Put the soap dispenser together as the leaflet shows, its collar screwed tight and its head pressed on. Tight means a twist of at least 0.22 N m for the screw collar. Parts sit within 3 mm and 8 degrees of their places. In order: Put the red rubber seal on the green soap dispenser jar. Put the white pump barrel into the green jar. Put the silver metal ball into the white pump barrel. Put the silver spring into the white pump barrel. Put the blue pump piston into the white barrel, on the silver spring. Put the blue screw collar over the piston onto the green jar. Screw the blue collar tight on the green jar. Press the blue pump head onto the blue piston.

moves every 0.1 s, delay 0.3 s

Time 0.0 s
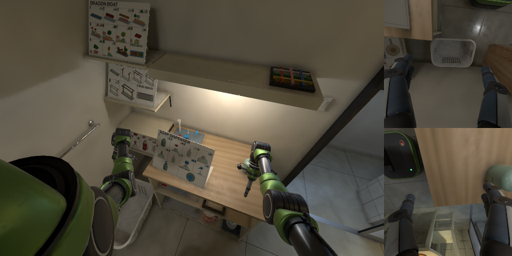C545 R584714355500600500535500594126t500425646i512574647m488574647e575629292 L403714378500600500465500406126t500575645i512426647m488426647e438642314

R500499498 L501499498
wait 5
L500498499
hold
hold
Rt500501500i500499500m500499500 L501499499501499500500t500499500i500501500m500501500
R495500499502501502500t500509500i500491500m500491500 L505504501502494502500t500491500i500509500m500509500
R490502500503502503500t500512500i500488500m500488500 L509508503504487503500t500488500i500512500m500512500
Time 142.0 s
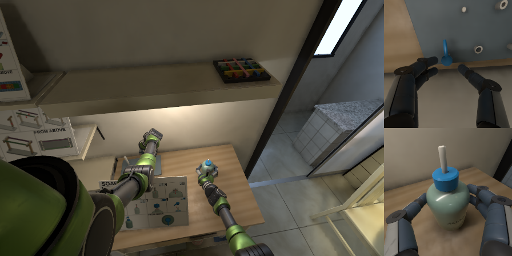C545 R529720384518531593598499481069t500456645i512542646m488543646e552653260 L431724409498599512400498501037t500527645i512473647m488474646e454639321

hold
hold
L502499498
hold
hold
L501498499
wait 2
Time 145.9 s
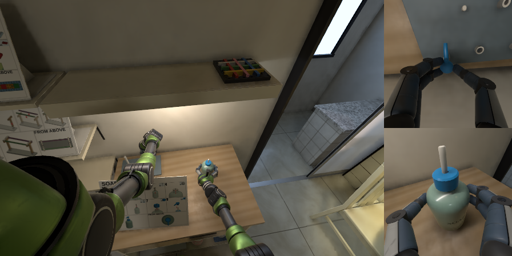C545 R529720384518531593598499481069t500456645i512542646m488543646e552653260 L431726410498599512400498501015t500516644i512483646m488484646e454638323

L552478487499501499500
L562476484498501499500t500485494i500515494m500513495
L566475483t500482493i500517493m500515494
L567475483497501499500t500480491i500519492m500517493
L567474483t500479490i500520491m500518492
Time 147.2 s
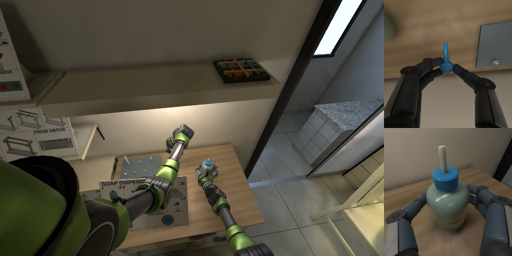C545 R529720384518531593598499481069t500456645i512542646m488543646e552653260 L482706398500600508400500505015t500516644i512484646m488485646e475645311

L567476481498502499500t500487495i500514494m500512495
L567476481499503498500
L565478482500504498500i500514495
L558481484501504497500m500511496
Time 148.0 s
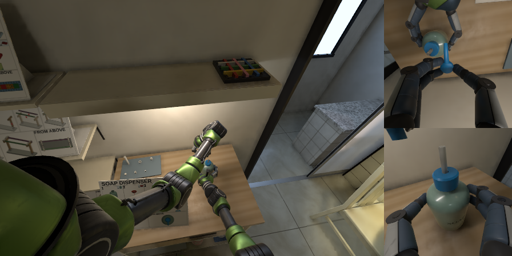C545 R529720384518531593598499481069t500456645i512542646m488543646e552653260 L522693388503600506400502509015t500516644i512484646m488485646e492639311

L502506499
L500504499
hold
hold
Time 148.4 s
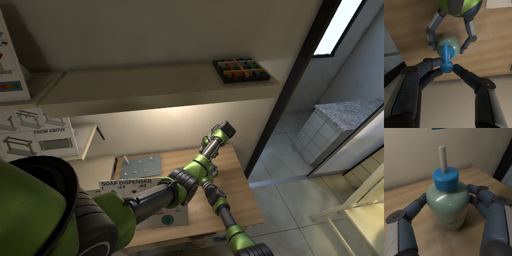C545 R529720384518531593598499481069t500456645i512542646m488543646e552653260 L529693387502600503400502509015t500516644i512484646m488485646e495636313

hold
hold
hold
L499500499
hold
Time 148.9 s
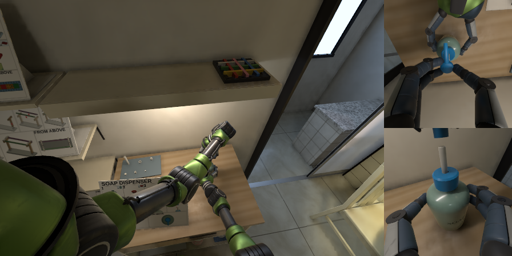C545 R529720384518531593598499481069t500456645i512542646m488543646e552653260 L529694387502600501400502508015t500516644i512484646m488485646e495635314

hold
L499501498501501499500
L498501496502501499500
L498502494503500499500
L499502494
L499502495
L500502497501500500500
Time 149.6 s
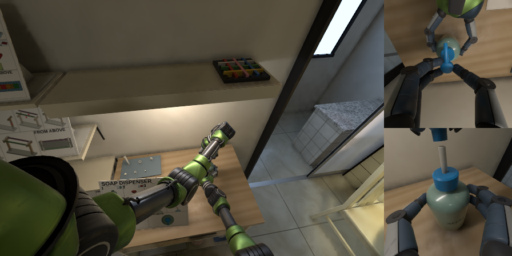C545 R529720384518531593598499481069t500456645i512542646m488543646e552653260 L528695386503600503400502508015t500516644i512484646m488485646e494637312

L500501499
L500501499
L500502499
L500502499t500487495i500515494
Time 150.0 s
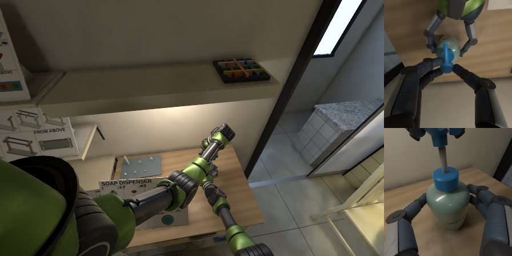C545 R529720384518531593598499481069t500456645i512542646m488543646e552653260 L528696385503600504400503508015t500516644i512484646m488485646e494638311

L500502500
L500503500t500486494i500516493m500513495
L500504500t500483493i500518492m500514494
L500506499t500481491i500519491m500516493
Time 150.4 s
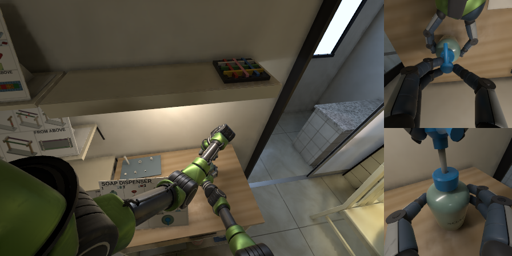C545 R529720384518531593598499481069t500456645i512542646m488543646e552653260 L528696386503600505400502508015t500516644i512484646m488485646e494638311

L499507499t500480491i500520491m500517493
L499509498
L499510498
L499511498
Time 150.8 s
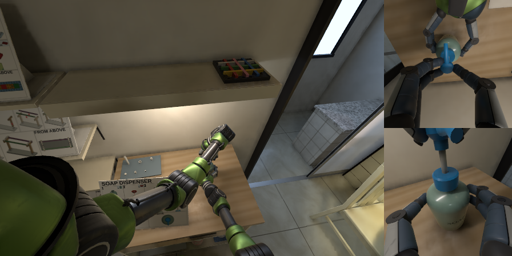C545 R529720384518531593598499481069t500456645i512542646m488543646e552653260 L529697386503600505400503508014t500516644i512484645m488485645e494638312

L499511499
L499508499500501500500
hold
L499506499500500500500
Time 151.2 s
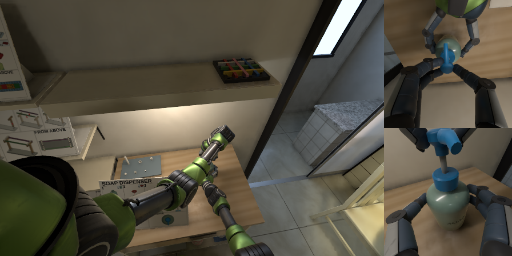C545 R529720384518531593598499481069t500456645i512542646m488543646e552653261 L529699386503600505400503508014t500516644i512484645m488485645e494638312

L499504499
L499501499
L499498499
L499496499
hold
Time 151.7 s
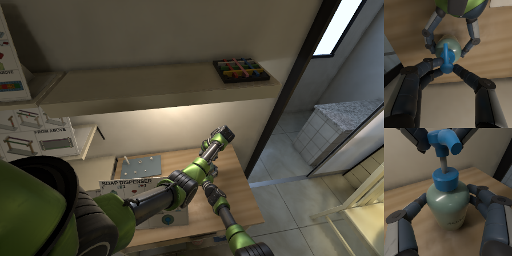C545 R529720385518531593598499481069t500456645i512542646m488543646e552653261 L529699386503600505400503509014t500516644i512484645m488485645e494638312

hold
L499497499500501500500
hold
hold
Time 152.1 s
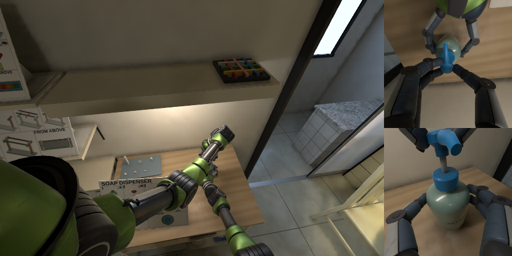C545 R529720384518531593598499481069t500456645i512542646m488543646e552653260 L528698386503600505400503508014t500516644i512484645m488485645e494638311

hold
L500499499
R500500498501500502500 L500500499t500485494i500515494m500513495
Lt500495498i500505498m500505498
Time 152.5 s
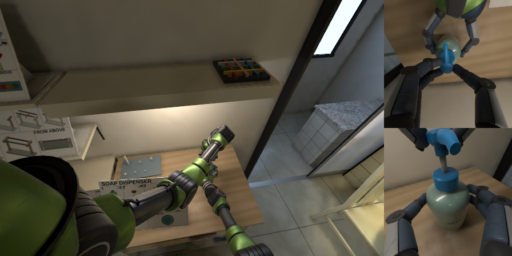C545 R528720384518531593598499481069t500456645i512542646m488543646e552653260 L528698386503600504400503509014t500516644i512484645m488485645e494638311

R500500498500500501500t500523497i500484498m500483498 Lt500501500i500499500m500499500
Rt500508500i500494500m500494500 Lt500502500i500498500m500498500
Rt500499500i500501500m500501500 L500498499t500503500i500497500m500497500
Rt500498500i500502500m500502500 L500488499503503498500t500504500i500496500m500496500
R500500499500500500500t500497500i500503500m500503500 L499476499507506496500t500512501i500488500m500486500
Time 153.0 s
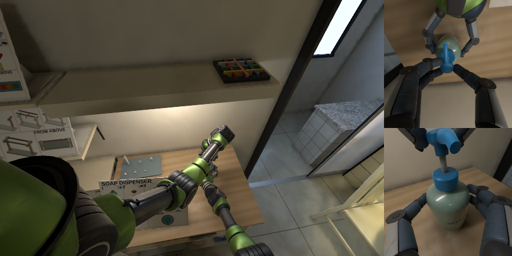C545 R529720384518530594598499481069t500456645i512542646m488543646e552653260 L528698386503600505400503509017t500517644i512483646m488484646e494638311

Rt500497500i500504500m500504500 L498463497511509495500i500489501m500488501
R499498497t500489500i500512500m500511500 L498456496512510495500
R497494489500500501500t500482500i500519501m500518501 L499456496512509496500t500504501
R496491479t500485500m500514500 L500461497510508497500
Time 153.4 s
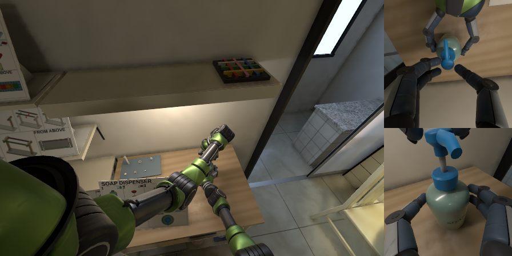C545 R528721384518531593598499481076t500452645i512545646m488546646e552653260 L528694386506599508401505513034t500526645i512475646m488475646e491641307

R494488470m500508500 L500473498
R494484465501500500500i500502500 L500485498
R493478463
R492473464
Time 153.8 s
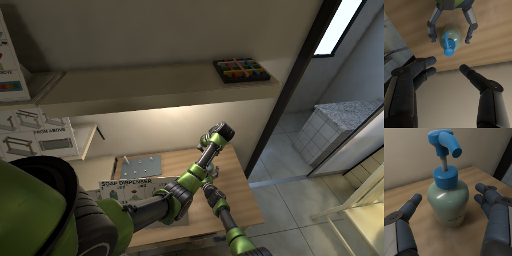C545 R528720380518531593598500481110t500436645i512563647m488562647e553656252 L528681386512597520403507523045t500532646i512470647m488470647e489645303

R493471467
R495474472
R498481481
hold
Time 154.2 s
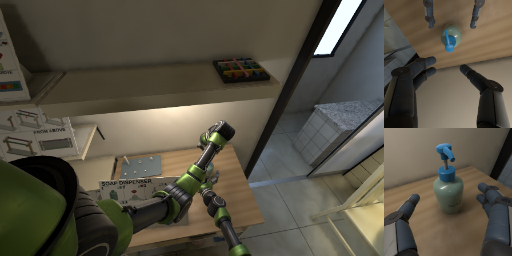C545 R526715371518531593598500481112t500435645i512564647m488564646e555659241 L528679386512597521403507525045t500532646i512469647m488470647e489646303

hold
hold
hold
hold
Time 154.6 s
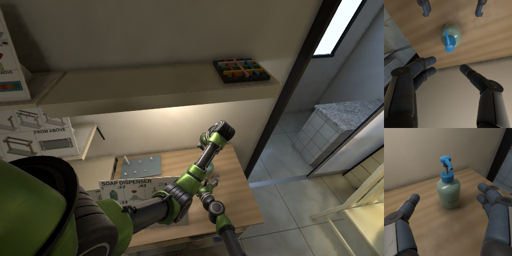C545 R525708364518531593598500481112t500435645i512564647m488564646e558661232 L528679386512597521403507525045t500532646i512469647m488470647e489646303

hold
hold
R499499499
hold
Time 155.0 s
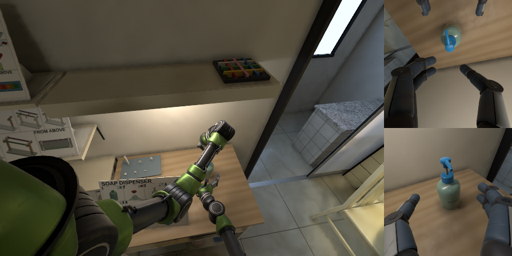C545 R525708364518531593598500481112t500435645i512564647m488564646e558661231 L528679386512597521403507525045t500532646i512469647m488470647e489646303

hold
R499499499
hold
hold
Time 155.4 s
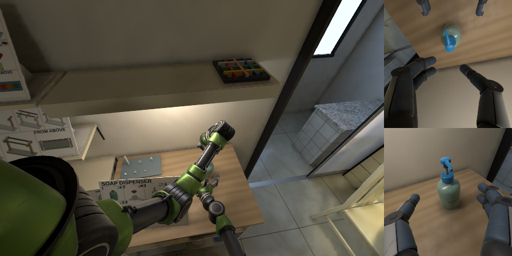C545 R524708364518531593598500481112t500435645i512564647m488564646e558661232 L528679386512597521403507525045t500532646i512469647m488470647e489646303

hold
hold
hold
hold
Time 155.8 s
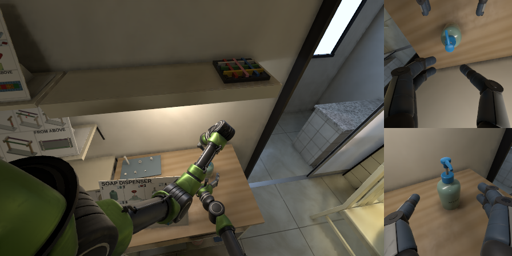C545 R524708364518531593598500481112t500435645i512564647m488564646e558661231 L528679386512597521403507525045t500532646i512469647m488470647e489646303

done
